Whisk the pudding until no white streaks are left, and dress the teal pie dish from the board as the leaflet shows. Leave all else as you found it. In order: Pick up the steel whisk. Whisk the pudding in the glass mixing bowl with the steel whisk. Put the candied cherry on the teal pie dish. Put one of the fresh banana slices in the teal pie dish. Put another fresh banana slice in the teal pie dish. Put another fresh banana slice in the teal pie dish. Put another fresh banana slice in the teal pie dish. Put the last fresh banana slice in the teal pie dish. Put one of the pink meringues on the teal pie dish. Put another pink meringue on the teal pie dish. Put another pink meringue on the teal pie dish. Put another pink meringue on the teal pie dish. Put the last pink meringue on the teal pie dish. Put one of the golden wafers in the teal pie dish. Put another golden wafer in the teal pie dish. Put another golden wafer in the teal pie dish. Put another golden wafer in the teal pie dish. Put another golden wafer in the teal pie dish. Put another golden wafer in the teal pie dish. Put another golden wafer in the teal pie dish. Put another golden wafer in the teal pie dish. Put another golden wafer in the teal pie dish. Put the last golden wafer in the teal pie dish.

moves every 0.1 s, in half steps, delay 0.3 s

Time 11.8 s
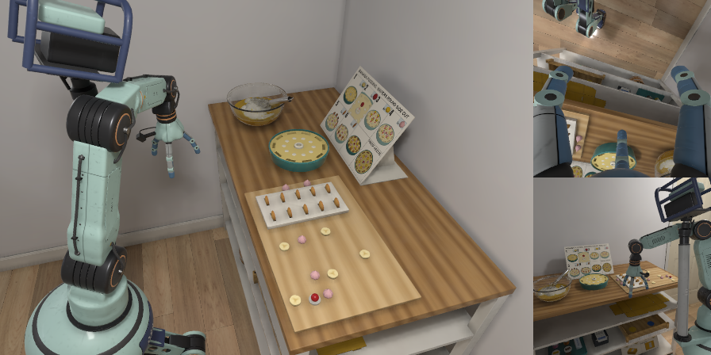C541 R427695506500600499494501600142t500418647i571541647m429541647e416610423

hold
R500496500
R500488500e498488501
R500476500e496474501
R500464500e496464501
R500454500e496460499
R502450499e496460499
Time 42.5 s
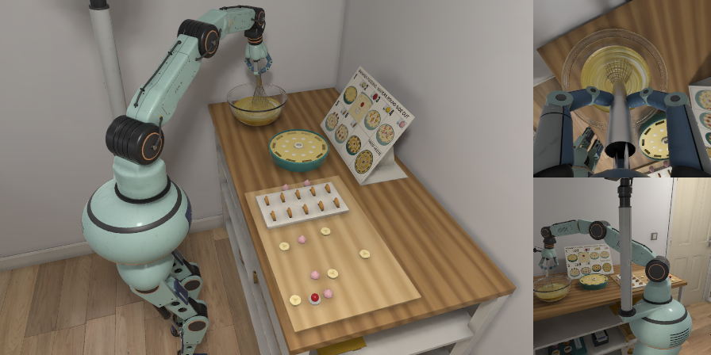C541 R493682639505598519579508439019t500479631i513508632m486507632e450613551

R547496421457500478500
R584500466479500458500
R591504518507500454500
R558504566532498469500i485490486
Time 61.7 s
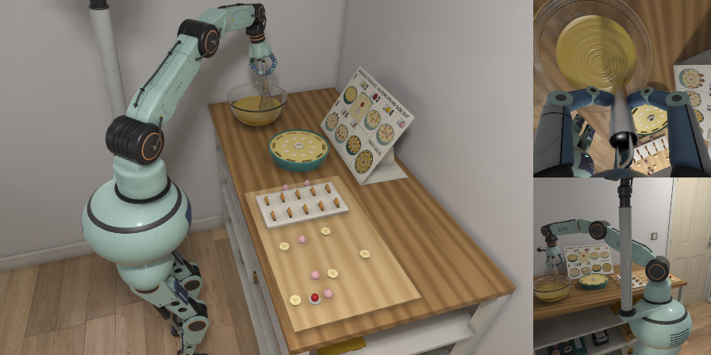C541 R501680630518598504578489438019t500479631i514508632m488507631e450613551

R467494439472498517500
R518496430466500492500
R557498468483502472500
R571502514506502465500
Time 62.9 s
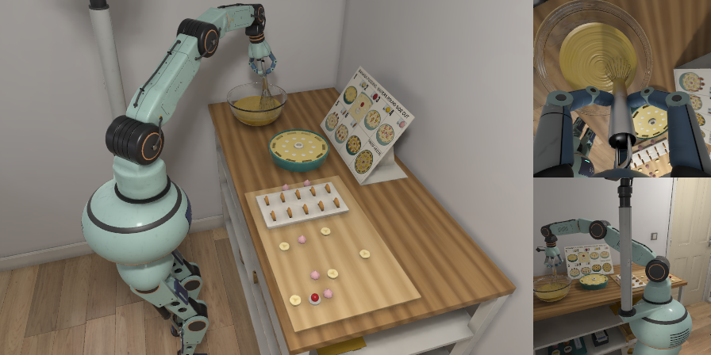C541 R501680630517598504578489438019t500479631i514508632m487507631e450612550

hold
hold
hold
R508504525511498496500
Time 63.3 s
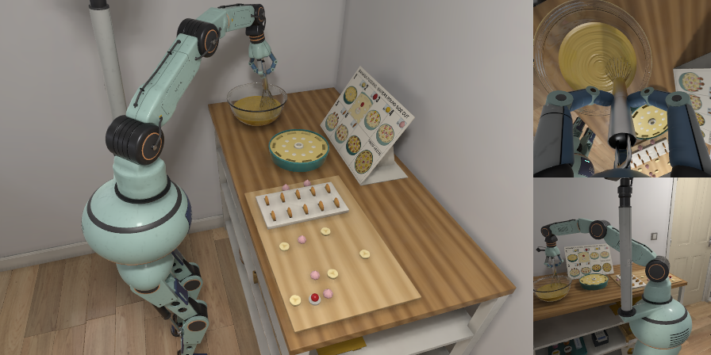C541 R501680630517598504578489438019t500479631i514508632m487507632e450612550

R507508550524498497500
R472508557530498516500
R431502548525496534500
R416494501503496543500
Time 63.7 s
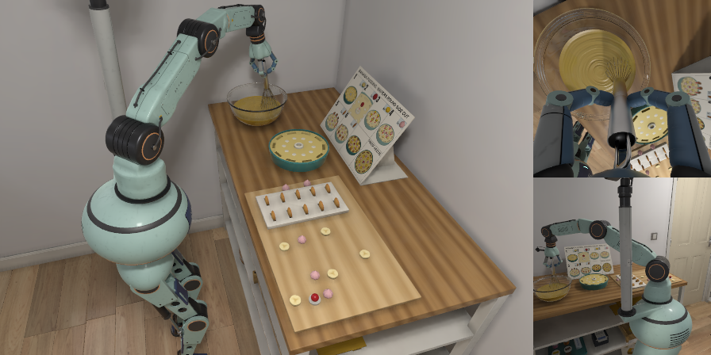C541 R502681634518598510578492438019t500479631i514508632m487507631e450612550

R424492450477496541500
R472492417459496517500
R522494409453498489500
R569498445470500465500
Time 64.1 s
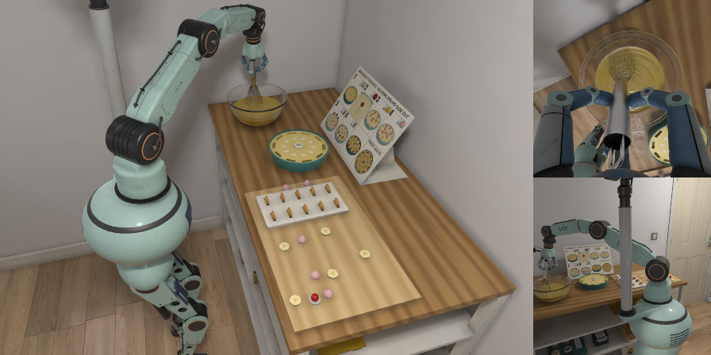C541 R488681638495598517578515439019t500479631i514508631m487507632e450612550

R591502495496500453500
R572504549522498464500
R533504586543496483500
R476502585543496510500
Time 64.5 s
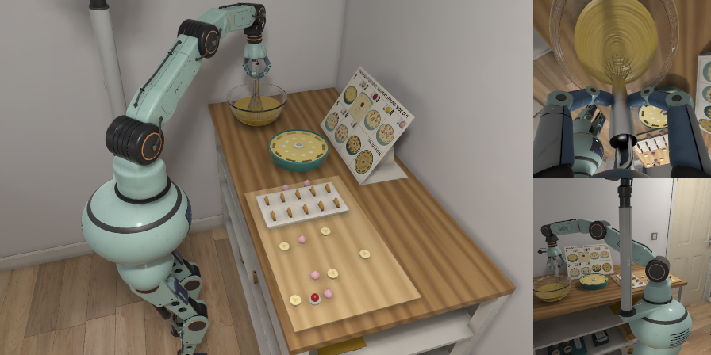C541 R496681624507600495578491438019t500479631i514508632m488507632e450613551

R428498558532496534500
R411496502503496545500
R423492448476496539500
R470492417459496517500
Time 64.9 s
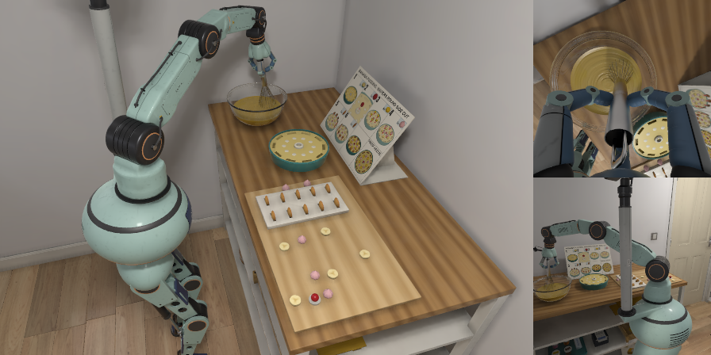C541 R497682640510597520579504438019t500479632i514508632m488507631e450613551

R522494409453498491500
R569500445471500467500
R592502493495500451500
R572504549524498461500
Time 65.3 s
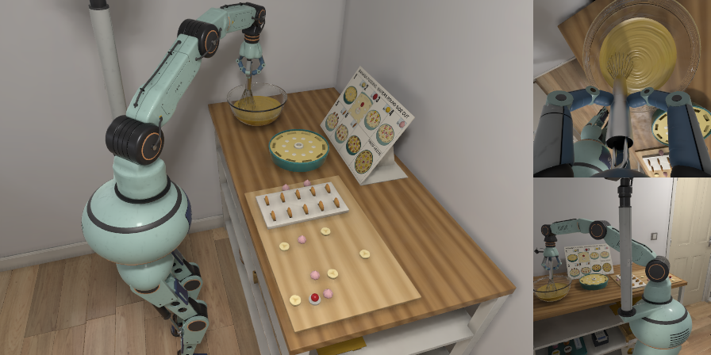C541 R486681628492600501578507438019t500479631i514508631m487507632e450612550

R533502586543496483500
R475502583541496510500
R428500558532496534500
R411496502505496544500
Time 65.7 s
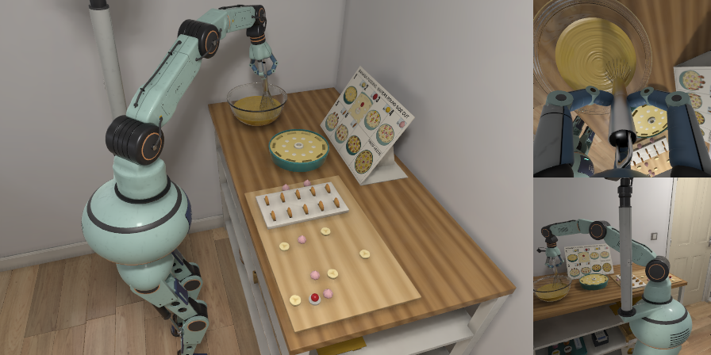C541 R502681631518598506578490438019t500479631i514508632m488508631e450613551

R423492448477496541500
R472492417459496517500
R523494411453498489500
R567498446470500465500
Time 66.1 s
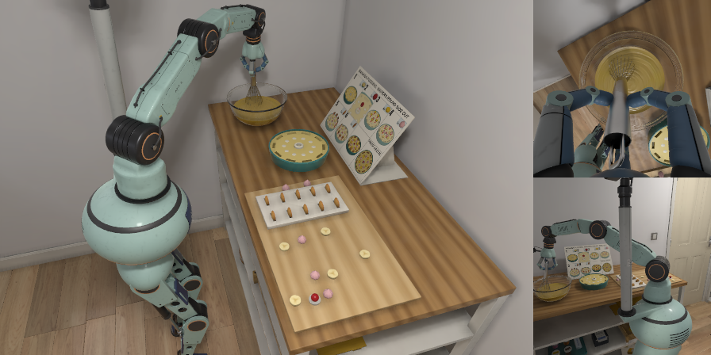C541 R487681638495598518578515439019t500479631i514508631m488507632e450612550

R589502496497500455500
R558504553524498470500
R509506589544496493500
R456502566534496521500
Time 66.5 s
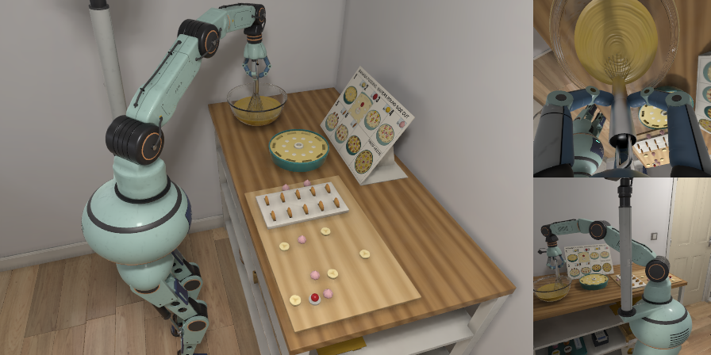C541 R495681624507600495578491438019t500479631i514508632m488508632e450613550

R424496519512498538500i483489485m514491490
R443494463484498530500
R482494428466498511500
R535496443472500484500m515491488
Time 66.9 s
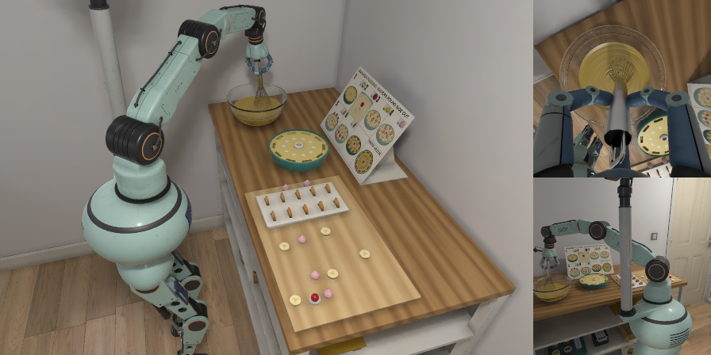C541 R494682638504599516579506439019t500478632i514508631m488507632e450613551

R570500483491502463500
R566502532515500466500
R540502567531498480500
R484500572535498506500
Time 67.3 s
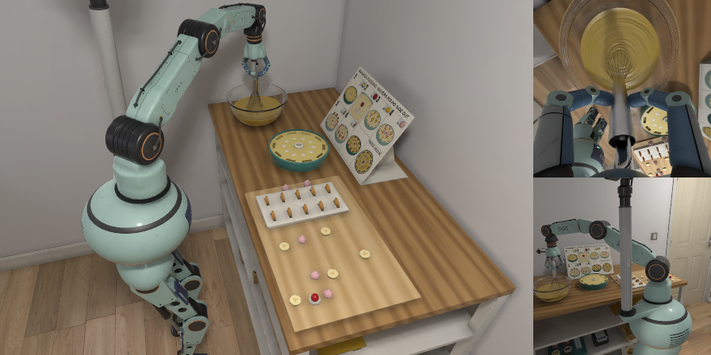C541 R494681627505600500579496438019t500479631i514508632m488508632e450612550

R434498556530496530500
R415494503505496542500
R425494448476496539500
R472492417459496517500m514490487
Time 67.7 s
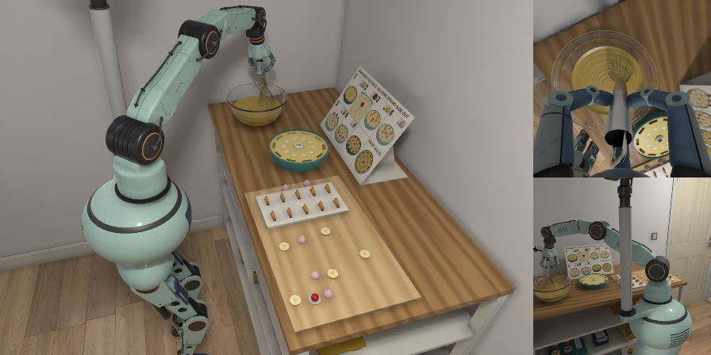C541 R497682640510598520579505438019t500479632i514508631m488508632e450613551

R522494409453498491500
R567498446471500467500
R590502493496500453500
R572504549522498462500
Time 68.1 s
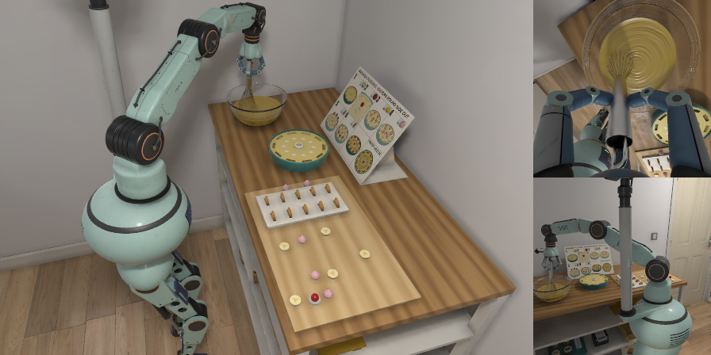C541 R487681628493600502579507438019t500479631i514508631m488508633e450612550

R533504586542496481500
R476502585543496510500
R428498558532496534500
R413496502503496543500
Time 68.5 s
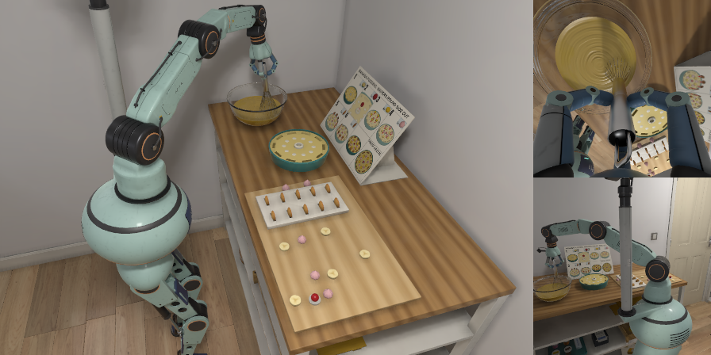C541 R502681631518598506578490438019t500479631i514508631m487508632e450613551

R423492448477496541500
R470492417459496517500i484489487
R522494409453498489500
R567498446471500467500
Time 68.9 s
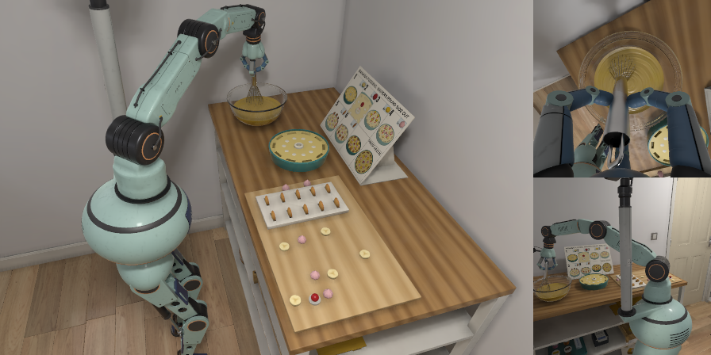C541 R488681638495598517578514439019t500478632i514508631m487507632e450612550

R590502493496500453500
R572504549522498464500
R533504586543496483500
R476502585543496510500
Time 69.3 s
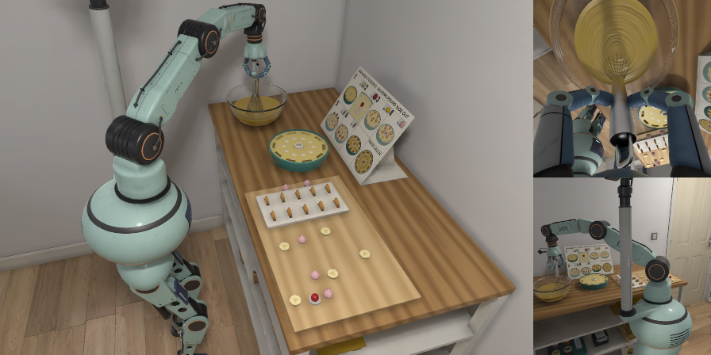C541 R496681624507600495578491438019t500479631i513508632m487507632e450613550

R428498558532496534500
R413496502503496543500
R423492448477496541500
R470492417459496517500
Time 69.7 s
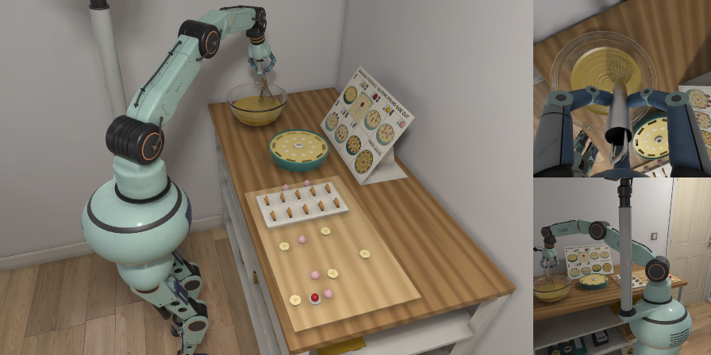C541 R497682640510597520579504439019t500478632i514508631m487507632e450613551

R522494409453498489500
R567498446471500467500
R588502494497500455500
R558504553524498470500
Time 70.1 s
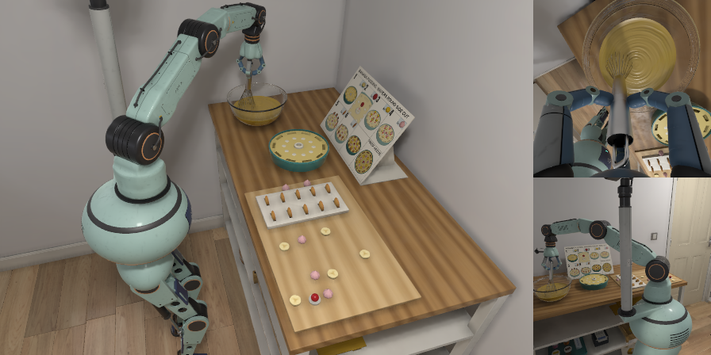C541 R487681628493600502579507439019t500479631i513508631m487507632e450612550

R509504591544498493500
R456502568533498519500
R426498517511496536500
R443496463484498530500i485488487m515491488
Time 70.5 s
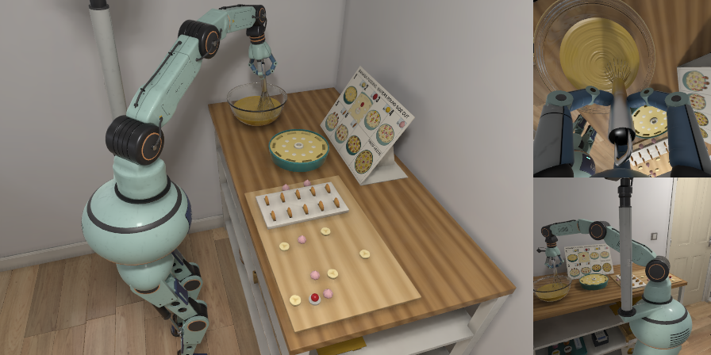C541 R500681632514599507578493438019t500479632i513508632m487507632e450613551

R482494428466500511500
R533498444472500484500
R568500475487500466500
R553500494496500474500
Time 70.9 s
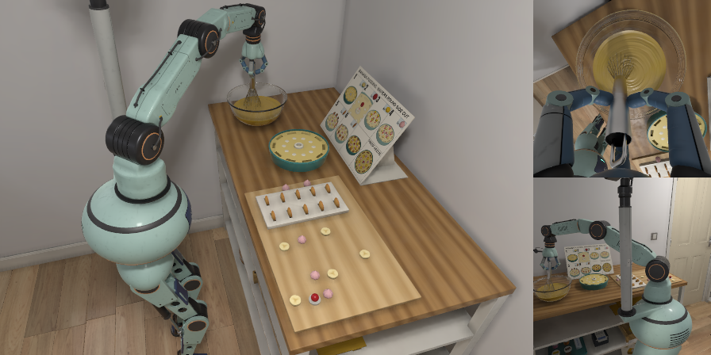C541 R489681632497600507578507438019t500479631i513508631m487507632e450613551

hold
R502498499499500496500
hold
R503498501501500497500
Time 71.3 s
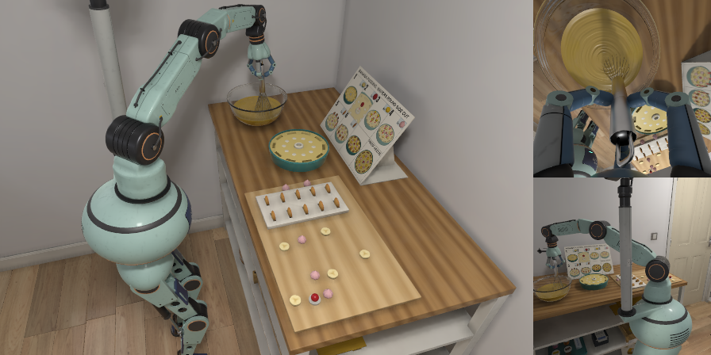C541 R499681627513599499578489438019t500479631i514508632m487508632e450613550

R518498517509500489500
R528496537519498486500
R501496565531496499500
R465500576539496517500
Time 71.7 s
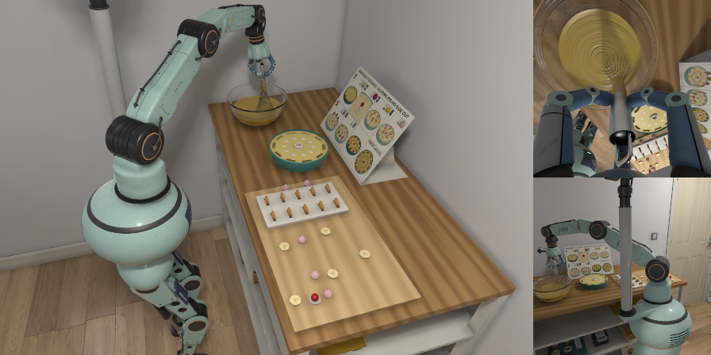C541 R500681627515599500578488438019t500479631i514508632m487508632e450612550

R427498541524496537500
R409494490500496546500
R436492440471496536500
R480494410454496514500
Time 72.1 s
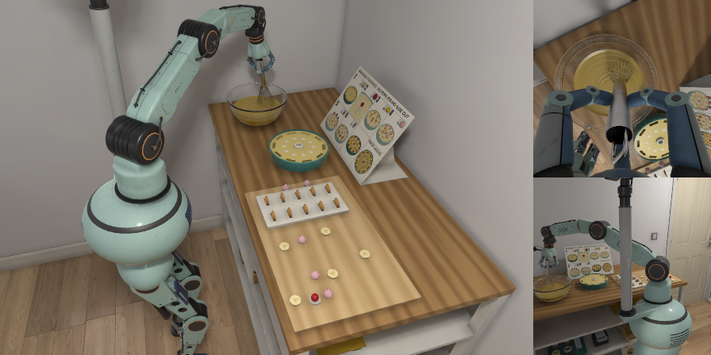C541 R497681641510597521579505438019t500478632i514507632m488508632e450613551

R534498420457500484500
R575498452473500460500
R585502505501500456500
R568504557529498464500
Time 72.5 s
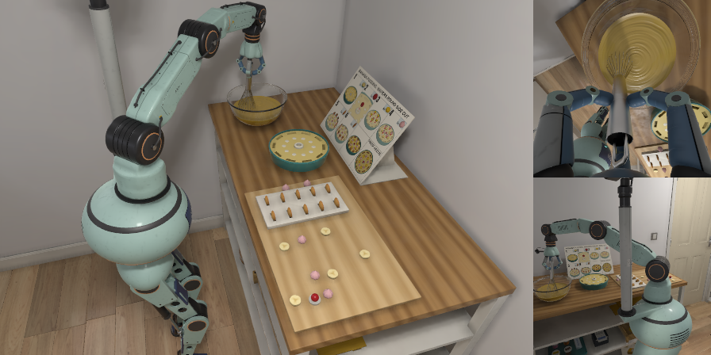C541 R487680627493600500578505438019t500479631i514508632m488508632e450613550

R517504583543496489500
R465502584543494516500
R426498544524494537500
R408496493500496546500
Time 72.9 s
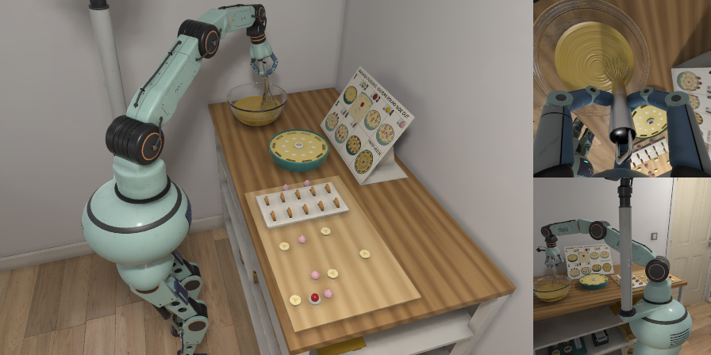C541 R503681632519598507577490438019t500479632i514507632m488508632e450613551

R434492441473498535500
R479492410454498514500m514489487
R535496418457498484500
R577500451473500460500
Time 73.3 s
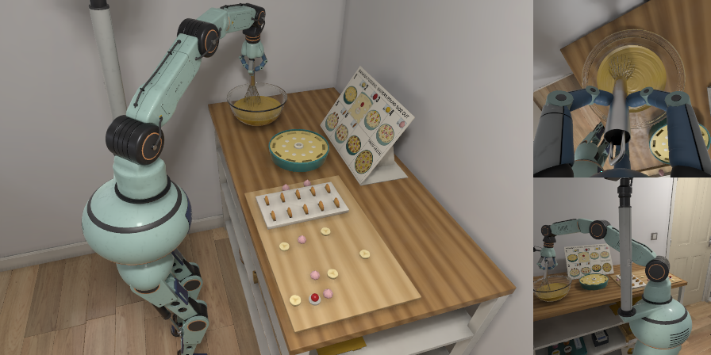C541 R487680637494598517578515439019t500478632i514507632m488508632e450612550

R584502508501500456500
R568504557529498464500
R517504583543496489500
R465502582543494516500
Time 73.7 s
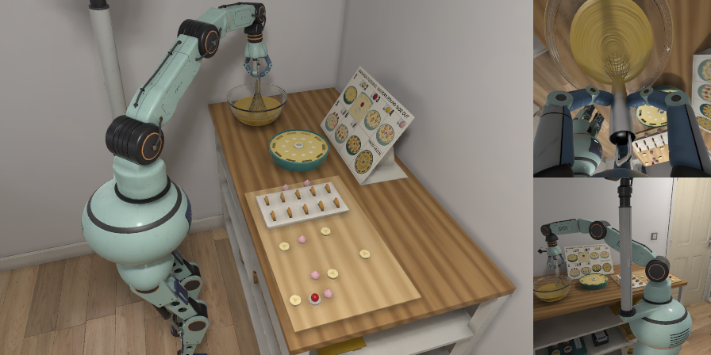C541 R497680624509599494578489438019t500479631i514508632m487508632e450613551

R425498542524494537500
R410494492498496547500
R436492442471496536500
R479494410454496514500
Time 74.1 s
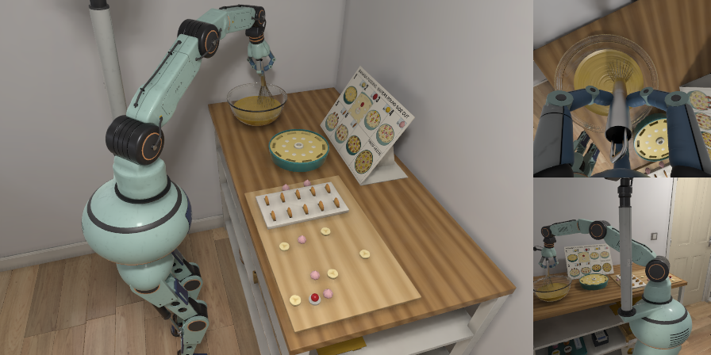C541 R496681640509597521579506439019t500478632i514507632m487507632e450613551

R533496419457500484500
R573498452476500462500
R574504517508500460500
R549506571535498472500
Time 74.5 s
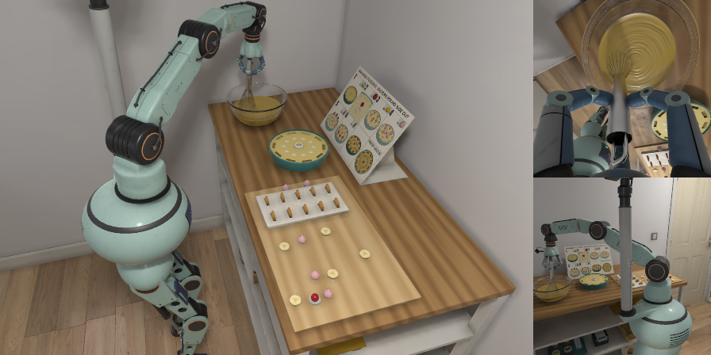C541 R487680627493600499579505438019t500478631i514507632m487507632e450613551

R493504578539498503500
R443500551527496527500
R434496495500496534500
R452494446474498525500
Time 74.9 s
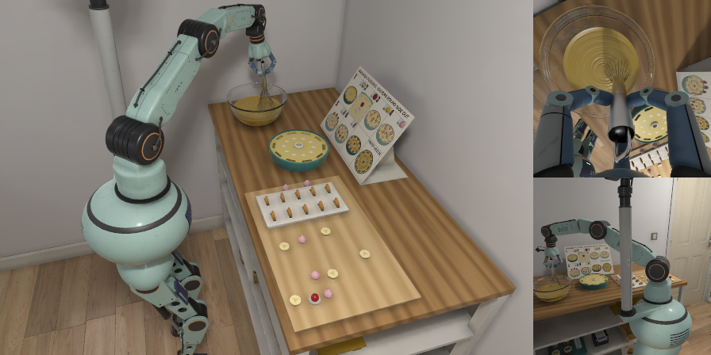C541 R500681634514598510578495438019t500478632i514507632m487507632e450613551

R505496434468500499500
R552496452475502474500
R571500493495502464500
R564502539517498466500
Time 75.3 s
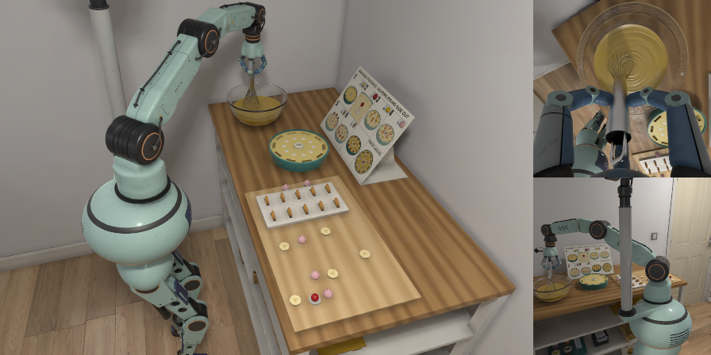C541 R488680630497600505579506439019t500478631i514507632m487507632e450612550

R519502569534496489500
R470500578540496515500
R429498541523496535500
R410496492499496544500
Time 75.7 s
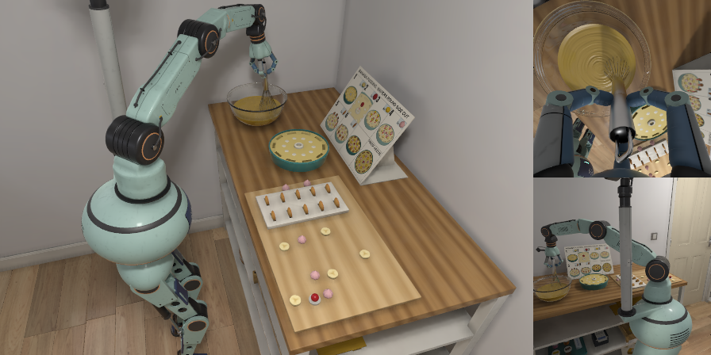C541 R502680632518598508578491438019t500478632i514507632m487507632e450613551

R434492443473496535500
R479492410454498514500
R534496420457500484500
R575498452473500460500
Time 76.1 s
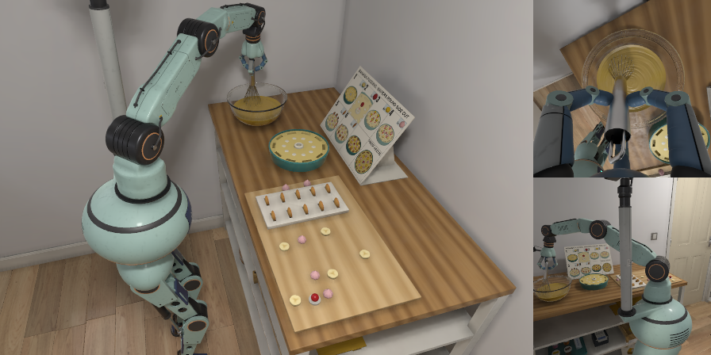C541 R487680637494598516578515439019t500478632i514507631m487507632e450612550

R582502508501500456500
R566504559529498464500i483490486
R518506585543496489500
R465502582543494516500
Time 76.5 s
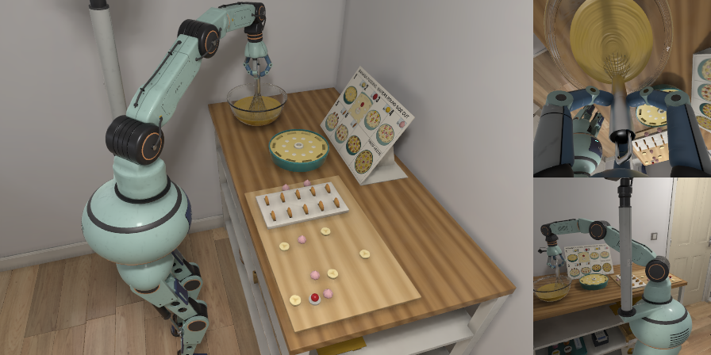C541 R497679624510599494578489438019t500479631i514507632m487507632e450613551

R425498542524494538500
R410494492500494546500
R434492443473496535500
R477492413456498514500
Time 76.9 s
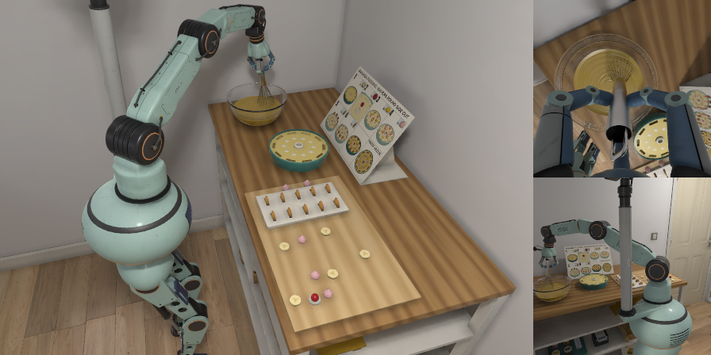C541 R497681640510597520579505439019t500478632i514507632m487507632e450613551

R534496420457500484500
R575498452473500460500
R584504508501500456500
R568504557529498464500
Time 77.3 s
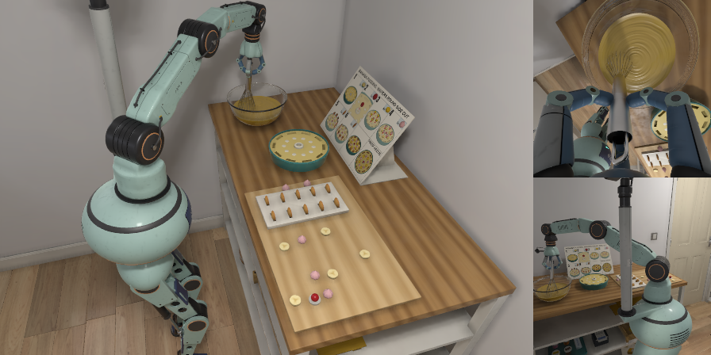C541 R487679627493600500578505438019t500479631i514507632m486507632e450612550

R515504583543496489500
R465502584545494516500
R426498544524494537500m516491488
R410494492498496547500
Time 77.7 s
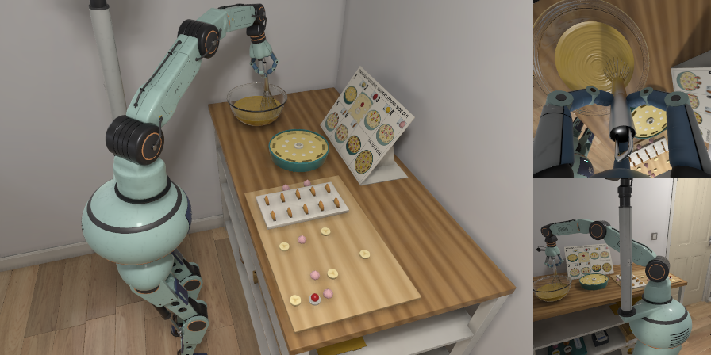C541 R503680632519598507577490438019t500479631i514507632m487507632e450613551

R434492443473498535500
R477492411456498514500
R534496420457498484500
R574500454474500462500
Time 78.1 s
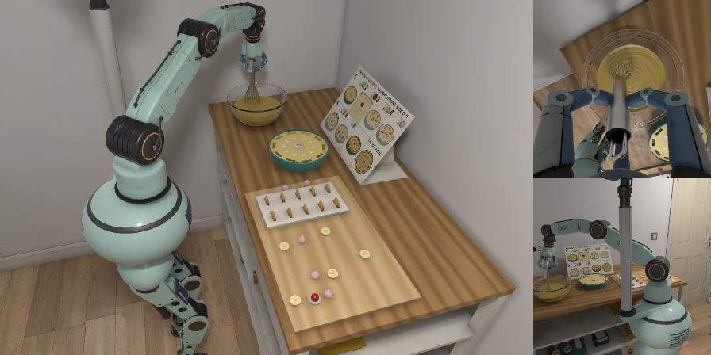C541 R487680637494599516578515439019t500479631i514507631m486507632e450612550

R575504519507500462500
R549506571536498474500
R492506576540496500500
R443500551527496527500
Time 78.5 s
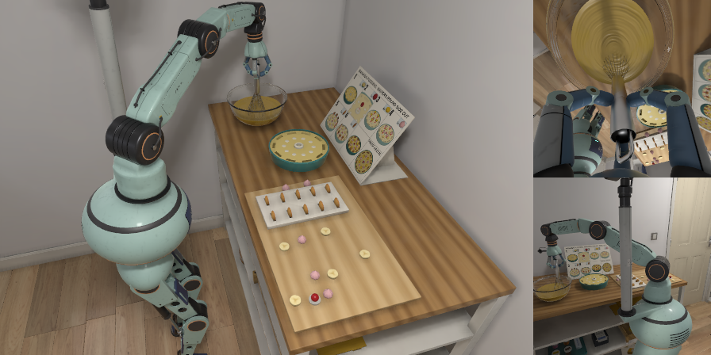C541 R496679624509600495578490438019t500479631i514507632m487508632e450613551

R434494497500498534500
R452494448474498525500
R503496436468500499500i484491487m516490486
R547498448472500477500
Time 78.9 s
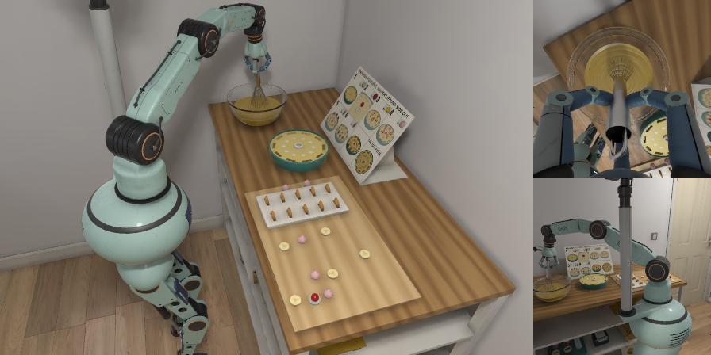C541 R492680637502599516579508439019t500479631i514507632m487508632e450612550

R541498469483500480500
R515498489493500492500
hold
hold
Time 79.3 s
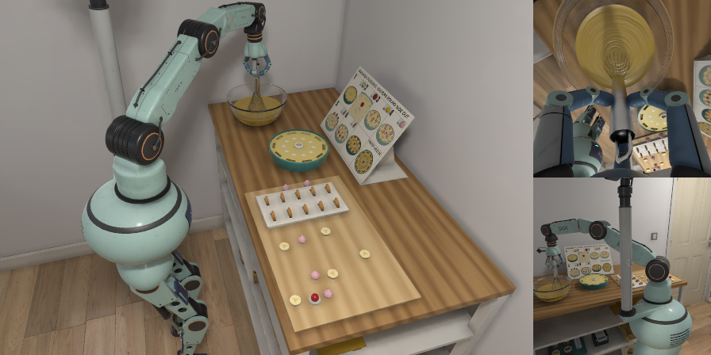C541 R495680625506600497579493439019t500479631i514507632m487508632e450613551

R523500507502500487500
R544502520509500476500
R534502555528498483500
R505502584543496497500
